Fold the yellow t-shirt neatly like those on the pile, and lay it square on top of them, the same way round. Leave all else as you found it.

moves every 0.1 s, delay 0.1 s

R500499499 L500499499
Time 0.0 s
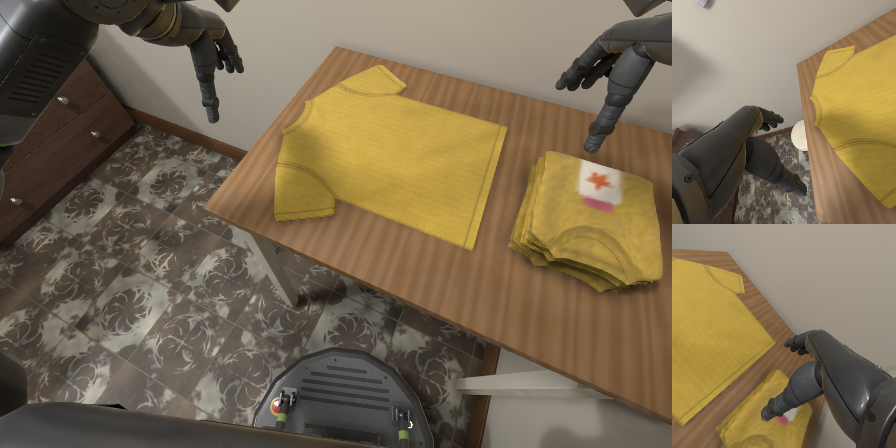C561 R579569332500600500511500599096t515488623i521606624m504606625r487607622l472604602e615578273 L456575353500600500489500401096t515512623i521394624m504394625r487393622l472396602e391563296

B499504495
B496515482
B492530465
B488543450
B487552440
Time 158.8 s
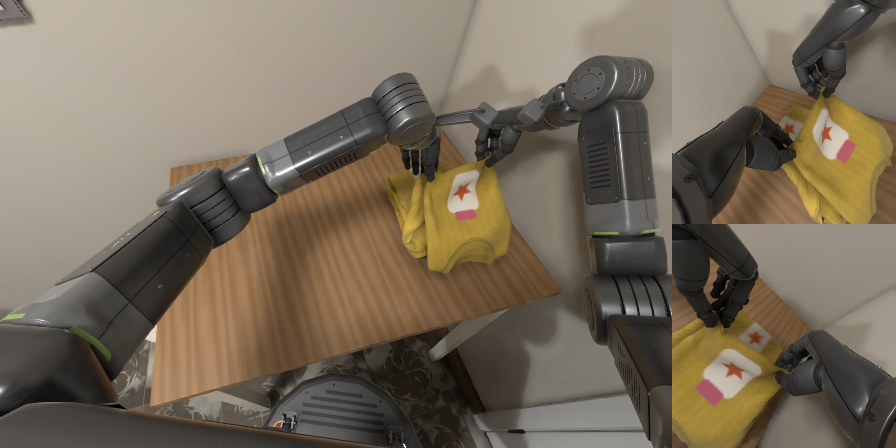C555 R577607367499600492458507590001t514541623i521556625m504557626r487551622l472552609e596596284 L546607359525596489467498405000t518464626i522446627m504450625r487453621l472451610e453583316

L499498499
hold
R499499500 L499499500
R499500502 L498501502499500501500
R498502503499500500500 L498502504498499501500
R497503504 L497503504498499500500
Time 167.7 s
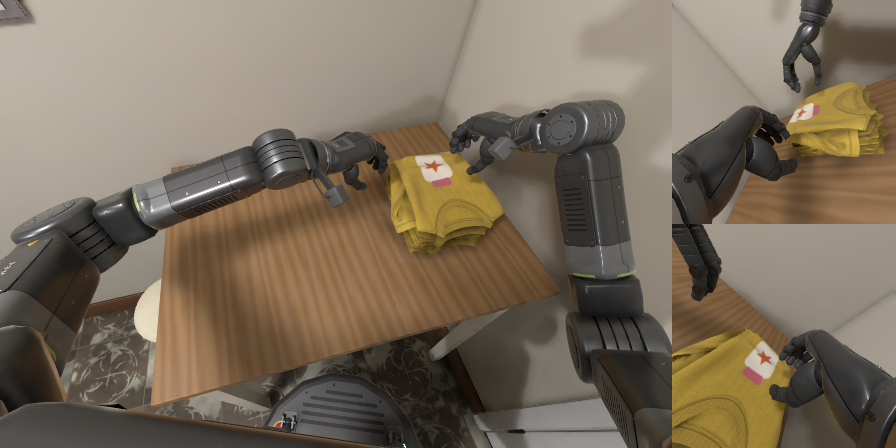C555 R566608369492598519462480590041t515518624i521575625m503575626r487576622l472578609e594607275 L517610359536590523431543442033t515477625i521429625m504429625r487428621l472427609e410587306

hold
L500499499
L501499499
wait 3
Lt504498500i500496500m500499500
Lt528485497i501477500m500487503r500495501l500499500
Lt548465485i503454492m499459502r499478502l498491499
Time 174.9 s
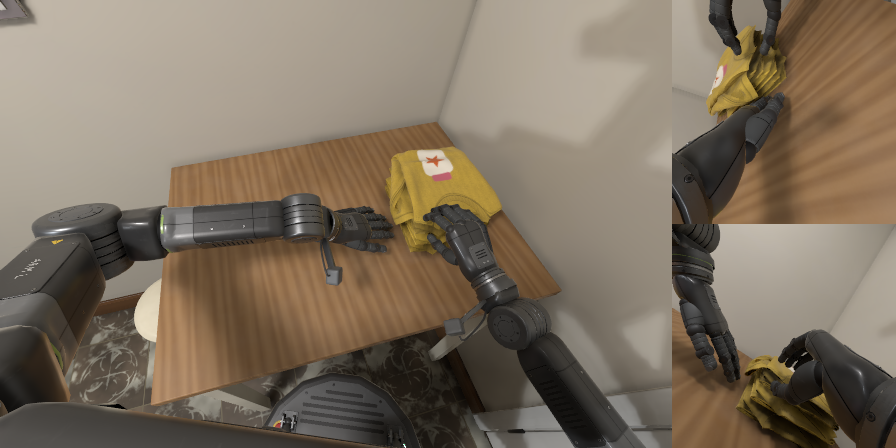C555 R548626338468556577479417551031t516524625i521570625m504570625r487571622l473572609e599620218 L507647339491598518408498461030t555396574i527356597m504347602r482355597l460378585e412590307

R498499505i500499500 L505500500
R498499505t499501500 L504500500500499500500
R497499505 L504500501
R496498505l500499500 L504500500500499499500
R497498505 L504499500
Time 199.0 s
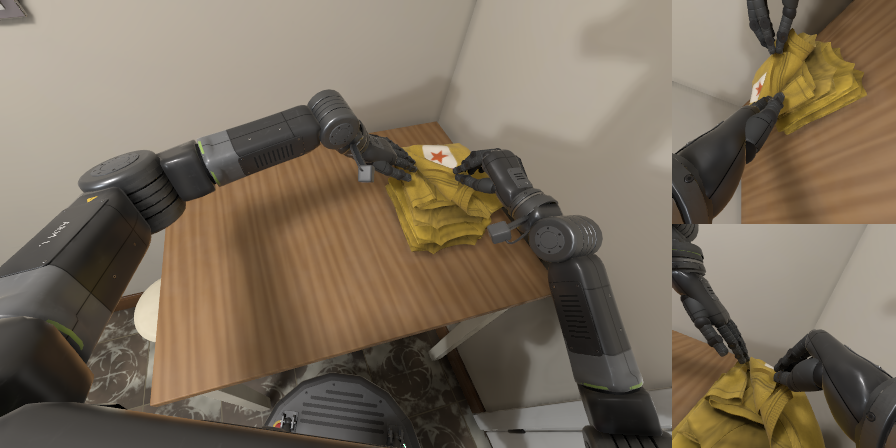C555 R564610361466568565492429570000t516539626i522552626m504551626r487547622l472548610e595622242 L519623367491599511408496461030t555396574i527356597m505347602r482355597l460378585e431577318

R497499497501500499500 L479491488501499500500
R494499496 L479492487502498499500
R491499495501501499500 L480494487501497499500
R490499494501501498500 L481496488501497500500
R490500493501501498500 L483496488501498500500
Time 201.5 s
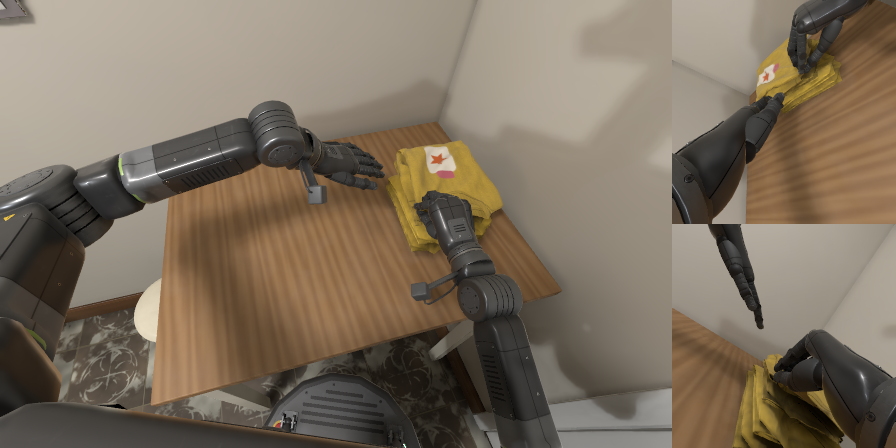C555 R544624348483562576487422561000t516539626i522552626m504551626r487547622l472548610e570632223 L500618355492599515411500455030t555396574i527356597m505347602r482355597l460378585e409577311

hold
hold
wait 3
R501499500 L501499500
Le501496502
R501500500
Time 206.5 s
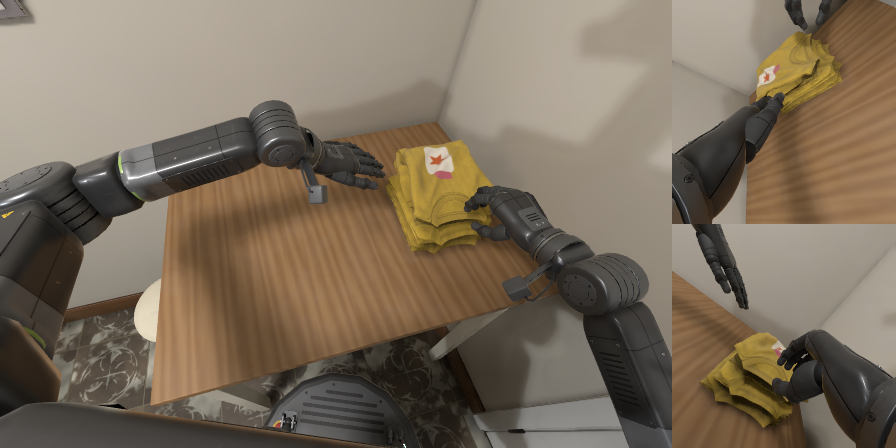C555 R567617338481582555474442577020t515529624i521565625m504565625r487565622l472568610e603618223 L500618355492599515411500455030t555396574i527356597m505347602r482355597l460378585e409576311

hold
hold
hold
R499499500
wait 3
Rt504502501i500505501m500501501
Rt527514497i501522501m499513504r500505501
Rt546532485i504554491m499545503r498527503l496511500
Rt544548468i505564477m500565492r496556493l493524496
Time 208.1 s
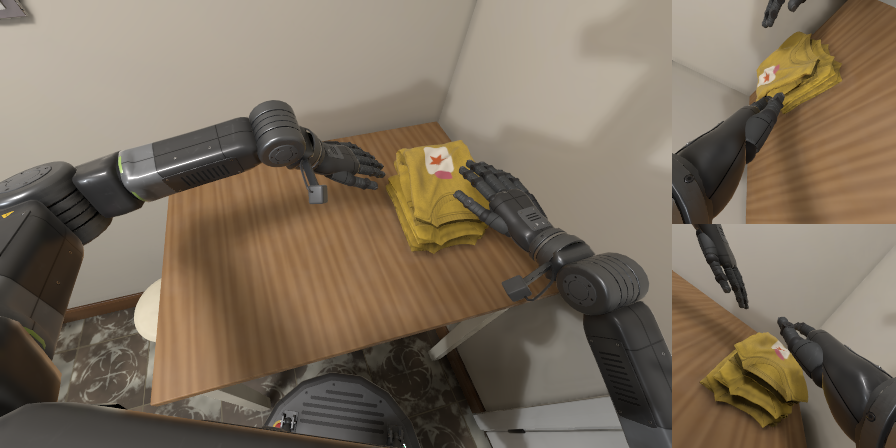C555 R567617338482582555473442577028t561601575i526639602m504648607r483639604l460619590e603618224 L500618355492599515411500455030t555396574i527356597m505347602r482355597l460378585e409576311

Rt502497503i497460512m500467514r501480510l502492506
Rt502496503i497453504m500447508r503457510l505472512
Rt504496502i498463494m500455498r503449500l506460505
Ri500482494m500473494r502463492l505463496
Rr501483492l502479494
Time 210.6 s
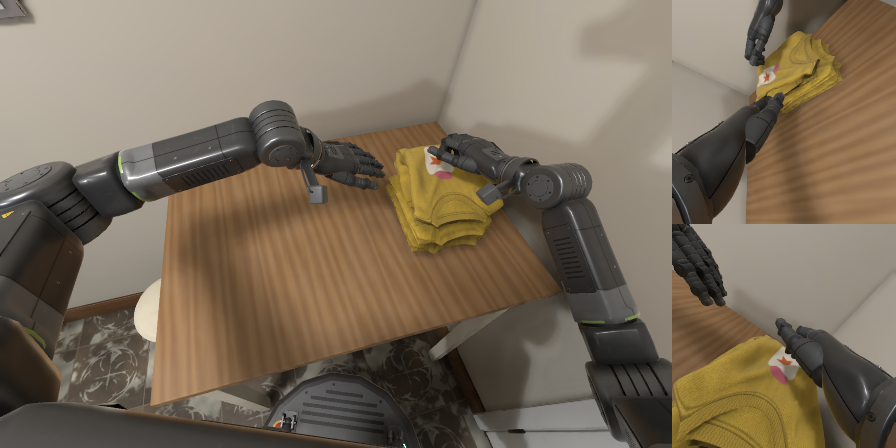C555 R562620371475590536469458585000t564596580i523580605m504584611r487579606l468568591e599613263 L500618355492599515411500455030t555396574i527356597m505347602r482355597l460378585e409576311

R495499525497499501500
R496499525497500501500
R496499524497500501500
R496500524497499501500
R496502524497499500500
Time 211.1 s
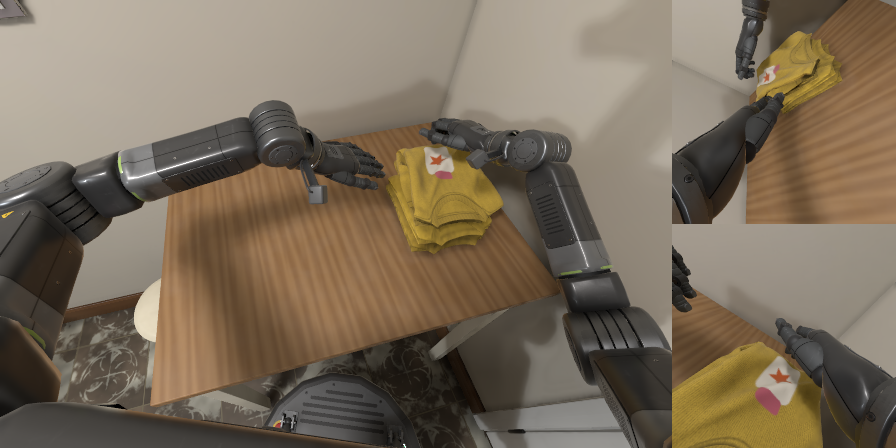C555 R559620385473592529469463588000t564596580i523580605m504584611r487579606l468568591e593606277 L500618355492599515411500455030t555396574i527356597m505347602r482355597l460378585e409576310

R496504524
R496508523
R497514521
R498517516
R498518508
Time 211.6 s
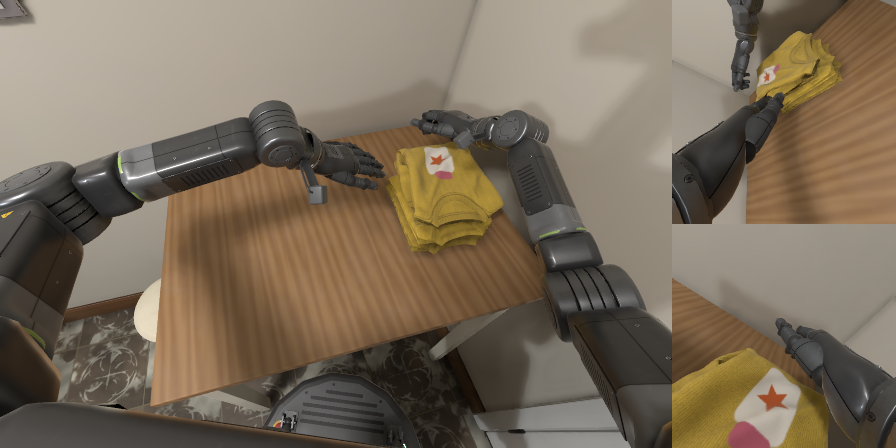C555 R558625398472593525468466588000t564596580i523580605m504584611r487579606l468568591e585599289 L500618355492599515411500455030t555396574i527356597m505347602r482355597l460378585e409576310

R500517501
R501518499
R500517498
R500517497
R500512498
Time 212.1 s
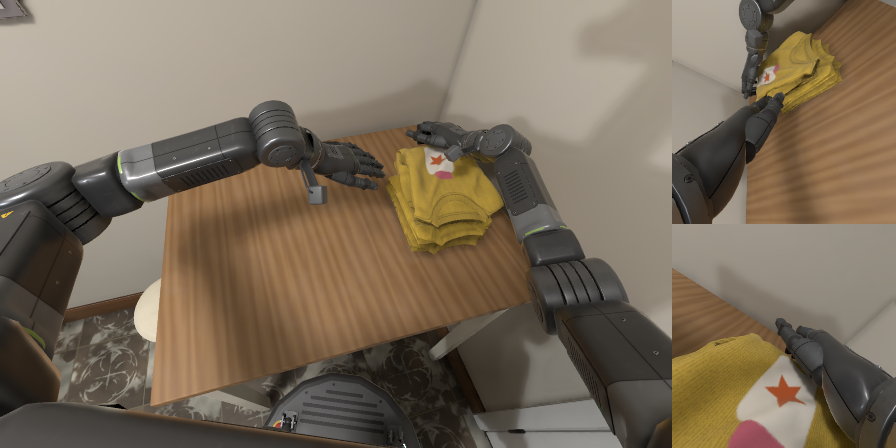C555 R557634401472593526468466588000t564596580i523580605m504584611r487579606l468568591e581600290 L500618355492599515411500455030t555396574i527356597m505347602r482355597l460378585e409576310

hold
R500499499
R501498499500500500500
hold
R500498499
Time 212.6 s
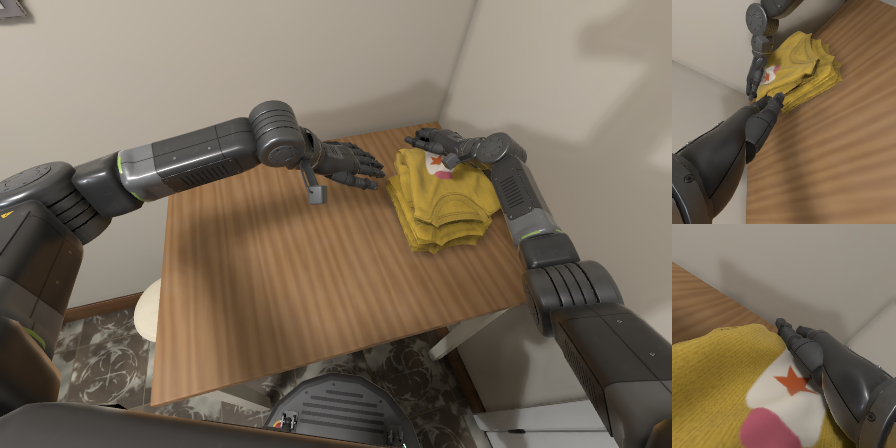C555 R557639400472593526468466588000t564596580i523580605m504584611r487579606l468568591e581600290 L500618355492599515411500455030t555396574i527356597m505347602r482355597l460378585e409576310

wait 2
R500498499498500500500
R500497498496499500500
R500496498495498499500
R501496497495498499500
R501496496494499499500
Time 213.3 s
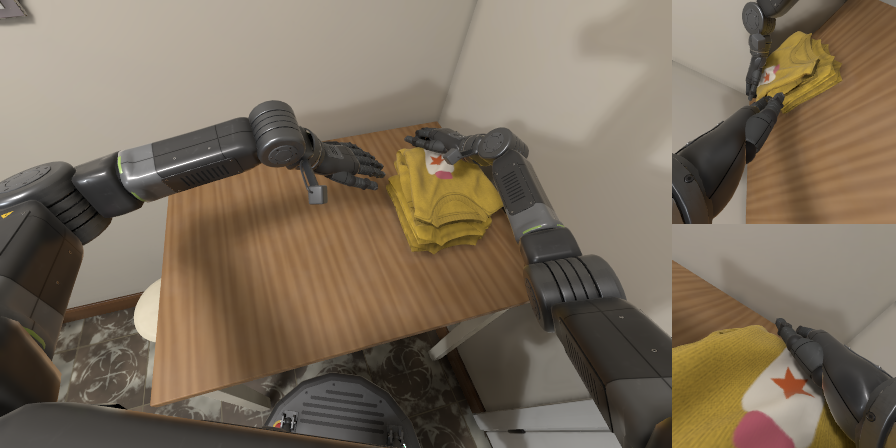C555 R557638400473594521467471590000t564596580i523580605m504584611r487579606l468568591e581598291 L500618355492599515411500455030t555396574i527356597m505347602r482355597l460378585e409576310

R501498495494499499500
R501497494494498499500
R502497494495498499500
R502498494496499500500
R502499494498499500500
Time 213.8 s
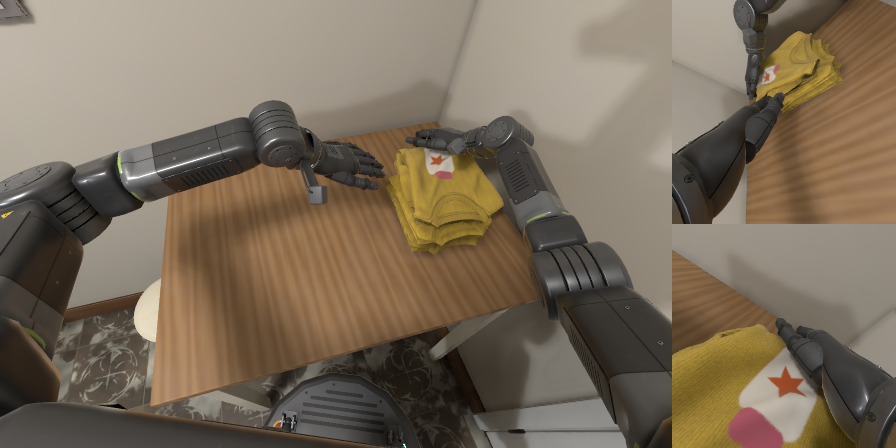C555 R558637397474596510463481591000t564596580i523580605m504584611r487579606l468568591e581595294 L500618355492599515411500455030t555396574i527356597m505347602r482355597l460378585e409576310

R501499494499499500500
R501500494498499500500
R501500494
R501499494499499500500
R500499495
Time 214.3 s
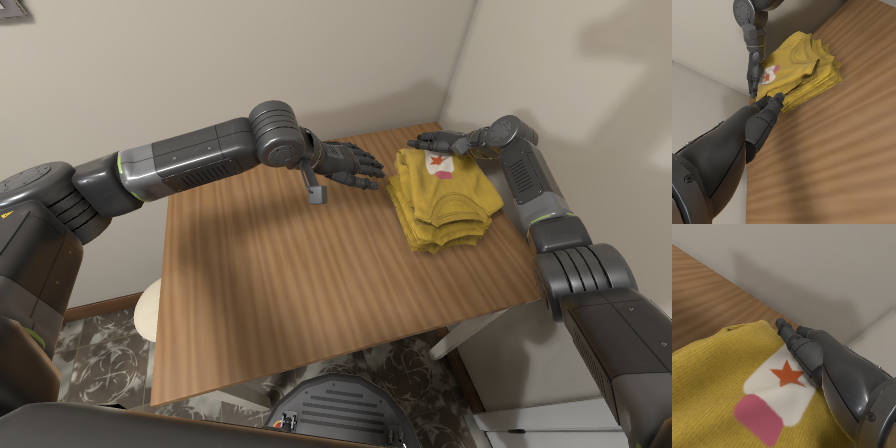C555 R559637394474596506462484591000t564596580i523580605m504584611r487579606l468568591e583595293 L500618355492599515411500455030t555396574i527356597m505347602r482355597l460378585e409576310

R499499496500499500500
R499499495
R498499495500499500500
R498499495500498500500
R498498494
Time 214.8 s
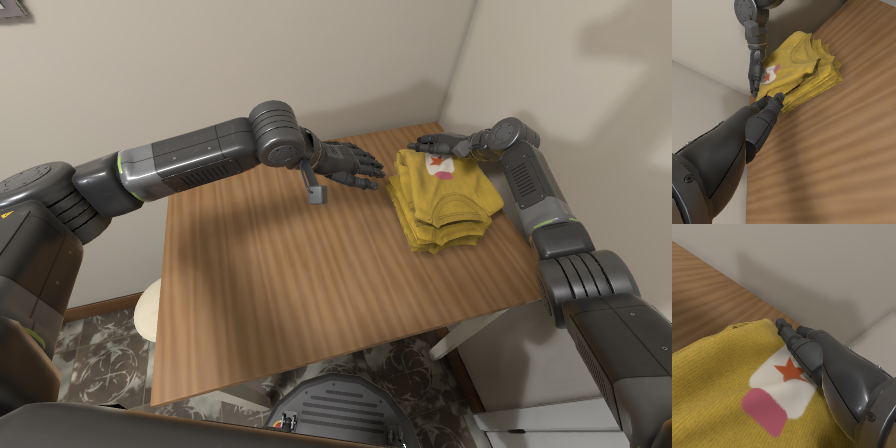C555 R559638392474596505461485591000t564596580i523581605m504584611r487579606l468568591e584597291 L500618355492599515411500455030t555396574i527356597m505347602r482355597l460378585e409576310

R498498494500499501500i500499500
R497499494500498501500
R497499494500498500500
R497499494
R498499494500499500500
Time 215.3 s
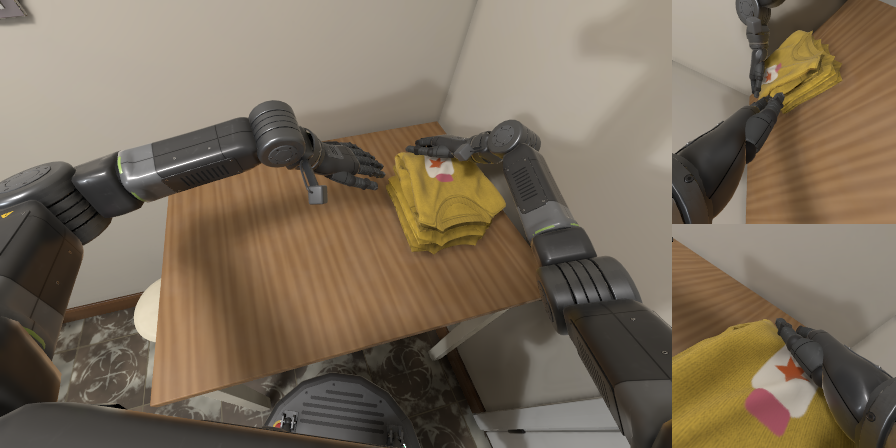C555 R557638390473596504458484589000t564596580i523581605m504584611r487579606l468568591e585598290 L500618355492599515411500455030t555396574i527356597m505347602r482355597l460378585e409576310

R498499495500498500500
R498499495
R498499495500499500500
R499499496500499500500
R499498497
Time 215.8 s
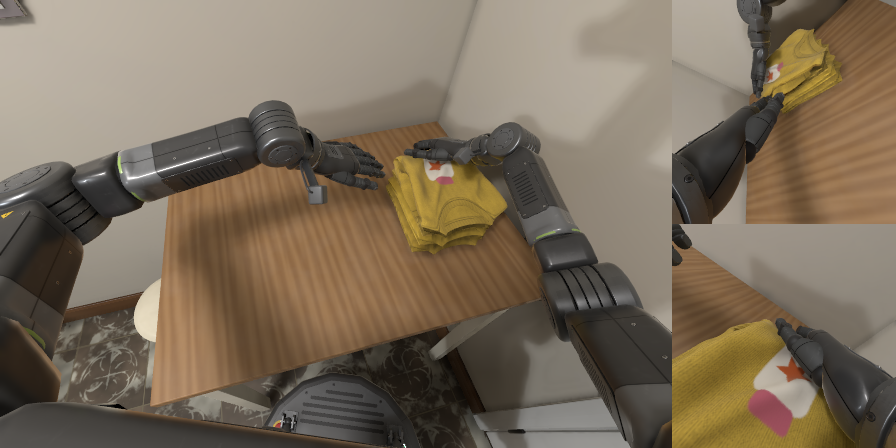C555 R556638387473596503456485588000t564596580i523581605m504584611r487579606l468568591e585600288 L500618355492599515411500455030t555396574i527356597m505347602r482355597l460378585e409576310

hold
Rl500501501
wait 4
R500498498l500499499
hold
Ri501499500
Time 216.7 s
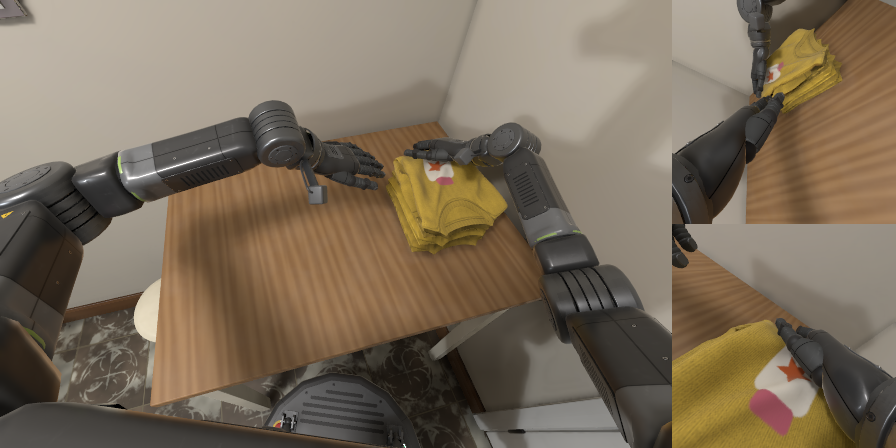C555 R556637386473596503455485588000t564596580i523580605m504584611r487579606l468569591e586600288 L500618355492599515411500455030t555396574i527356597m505347602r482355597l460378585e409576310

hold
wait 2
R499499499500501500500
R498499498501502500500i499500500
R497499497501503500500
R497499497
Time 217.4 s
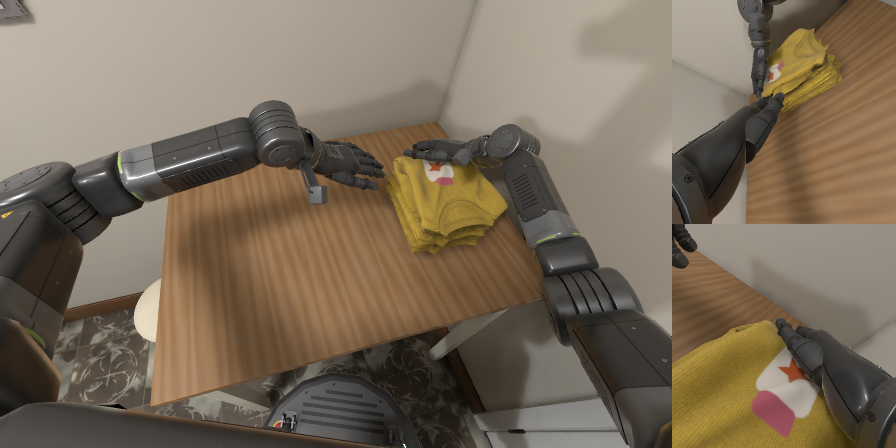C555 R556637386473596504457484589000t564596580i523580605m504584611r487579606l468568591e586601287 L500618355492599515411500455030t555396574i527356597m505347602r482355597l460378585e409576310

R496499497500502500500
R496499496l500500501
R496499495500501500500
R497499496500501500500l501500500
R497499497500501500500l501500500
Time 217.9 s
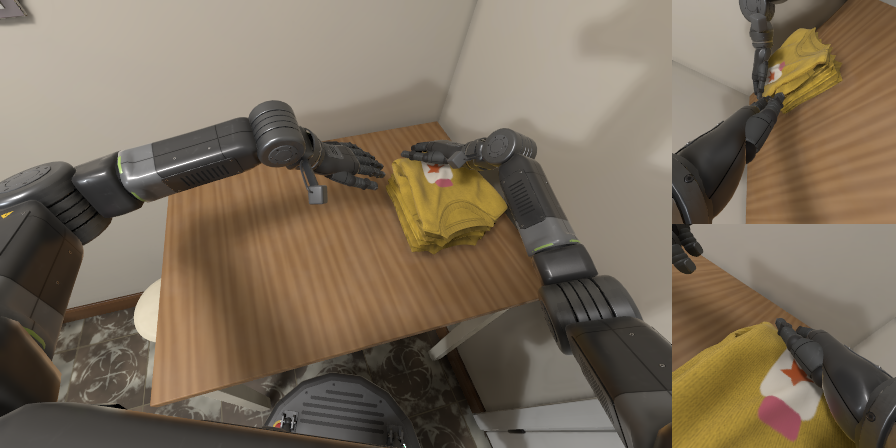C555 R554638385473596505460484590000t564596580i523580605m504584611r487579606l468569592e586603285 L500618355492599515411500455030t555396574i527356597m505347602r482355597l460378585e409576310

R498498503502502500500
R498498508503502499500
R498497510504502499500
R497496510505502499500
R498493509505502499500
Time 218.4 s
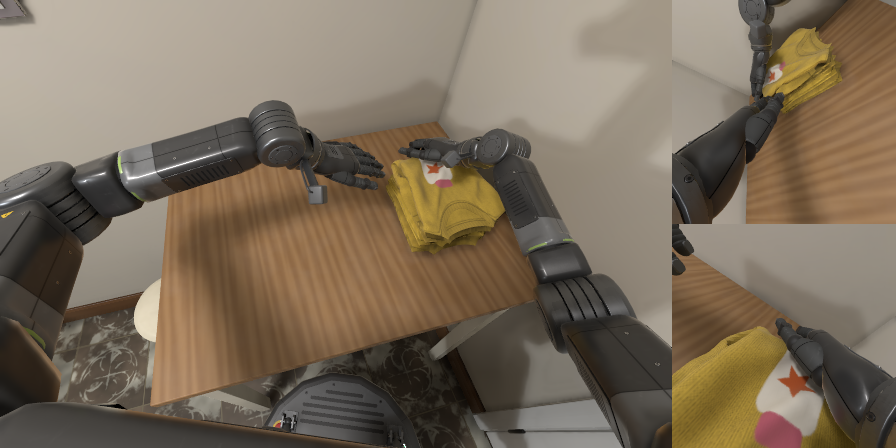C555 R553637388474596509462481591000t564596580i523580605m504584611r487579606l469569591e585603286 L500618355492599515411500455030t555396574i527356597m505347602r482355597l460378585e409576310

R498489507504503499500
R499483505505503499500
R499479503505503499500
R500478500505503499500
R501478496505503498500
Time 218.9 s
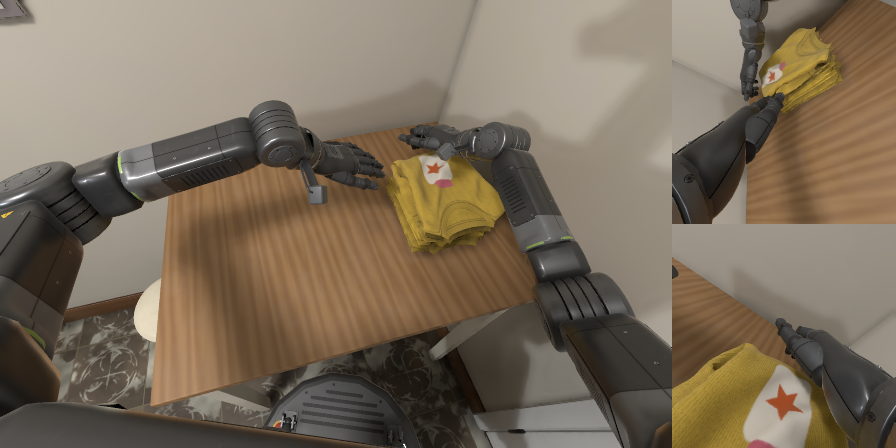C555 R552629392477595520467473590000t564596580i523580605m504584611r487579606l469569591e584603286 L500618355492599515411500455030t555396574i527356597m505347602r482355597l460378585e409576310

R504478490505504498500
R505479485505504499500
R506485482505504499500
R508490481505504499500
R509495480504504499500
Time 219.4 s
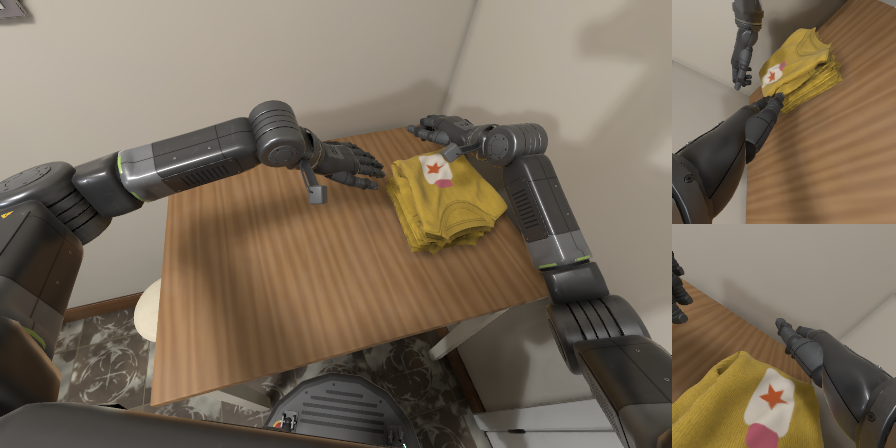C555 R555620386482593531473465590000t564596580i523580605m504584611r487579606l469569591e589607280 L500618355492599515411500455030t555396574i527356597m505347602r482355597l460378585e409576310

R509497479504504499500l499500500
R509498477505505499500
R510499476505505499500
R511499476505504499500
R512499476505504499500
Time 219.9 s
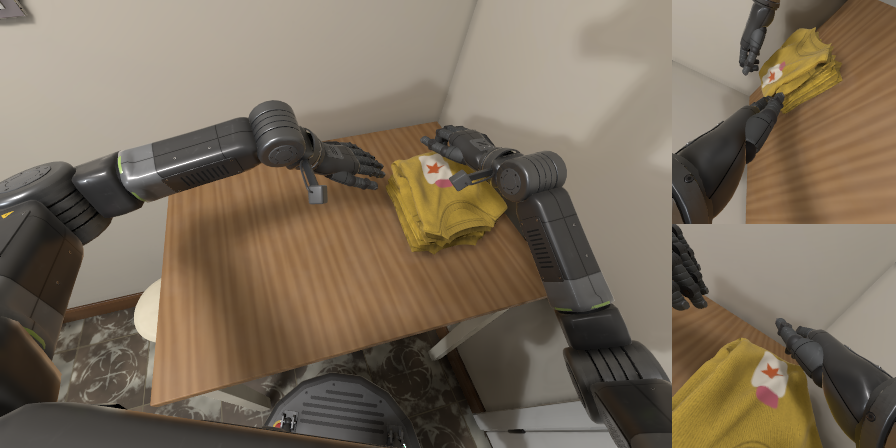C555 R561619375487590540480457588000t564596580i523580605m504584611r487579606l468569591e594614266 L500618355492599515411500455030t555396574i527356597m505347602r482355597l460378585e409576311

R512499475505505499500
R512499475505505499500
R512499477504504499500
R512498479504504499500
R512497480505504500500
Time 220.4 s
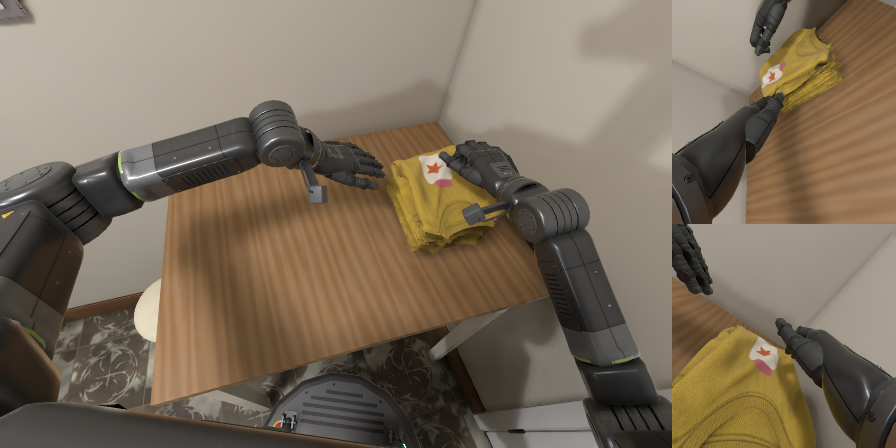C555 R568618362492586550486450585000t564596580i523580605m504584611r487579606l468569591e597619251 L500618355492599515411500455030t555396574i527356597m505347602r482355597l460378585e409576311

R512497480504504500500
R512496481504504500500
R513495482504504500500
R512495483504504500500
R512494484504504500500
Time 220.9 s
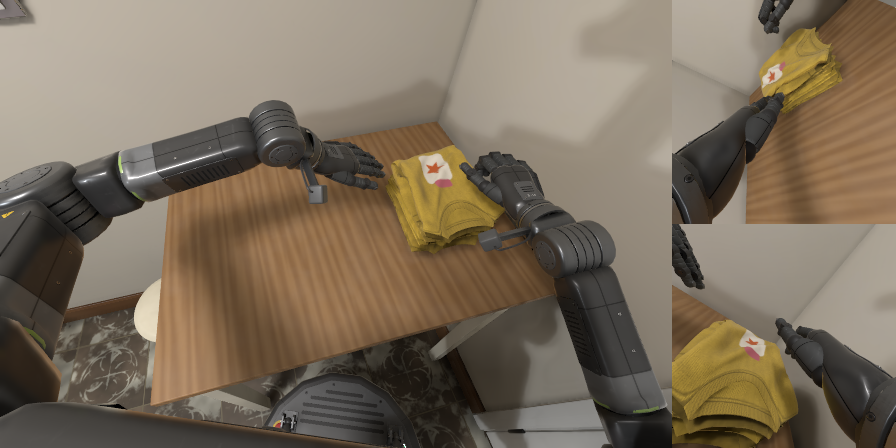C555 R574617354495582557492443582000t564596580i523580605m504584611r487579606l468569591e599621237 L500618355492599515411500455030t555396574i527356597m505347602r482355597l460378585e409576311

R511494485503503500500
R511495486503503500500
R511495487503503500500
R510494489503502500500
R509495490503502500500
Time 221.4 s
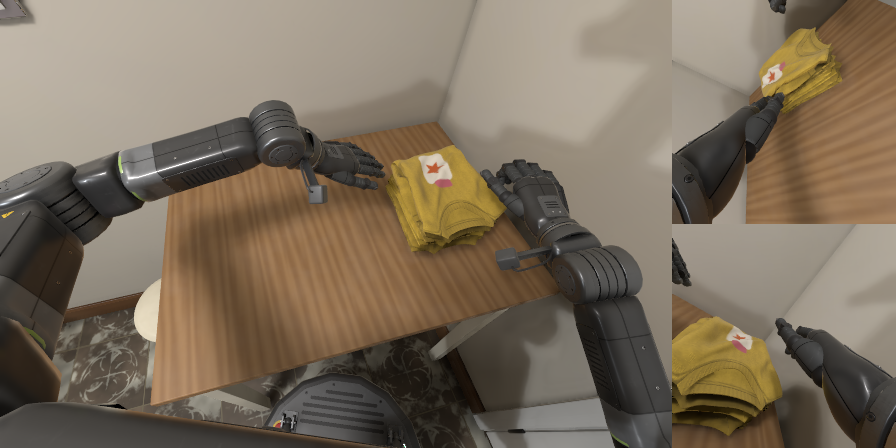C555 R581614346499578562498438578000t564596580i523580605m504584611r487579606l468569591e599621227 L500618355492599515411500455030t555396574i527356597m505347602r482355597l460378585e409576311

R507496491502502500500
R504498494
R501498498
hold
hold
hold
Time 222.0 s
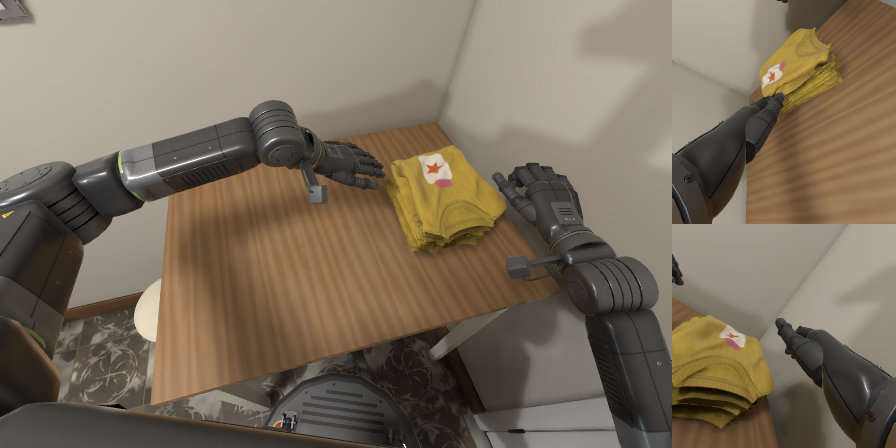C555 R584612343500577564500436577000t564596580i523580605m504584611r487579606l468569591e599621222 L500618355492599515411500455030t555396574i527356597m505347602r482355597l460378585e409576311

hold
hold
R499500500
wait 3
Rt502497502i500501503
Rt511479514i499506511m500503503r500501502
Rt507448532i499516518m500510508r500507508l501505506
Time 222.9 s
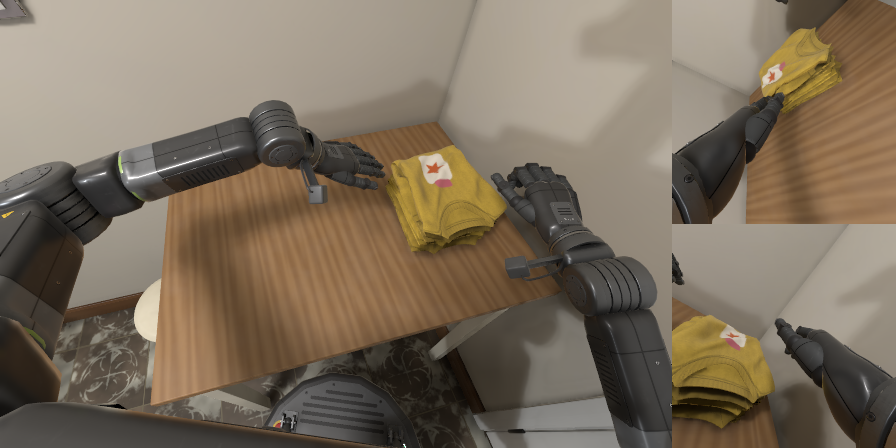C555 R584613343500577564500436577000t566594581i523581607m504584612r487579606l468569591e599621222 L500618355492599515411500455030t555396574i527356597m505347602r482355597l460378585e409576311

Rt479421541i498519515m500517512r500518514l503518513
Rt444416528i499516506m500516509r501520512l504529511
Rt451445512i499505501m500508504r501516506l503528502
Rt468475500i500500501m500505502l501515497
Rt488489497i500501500r500504501l501504498
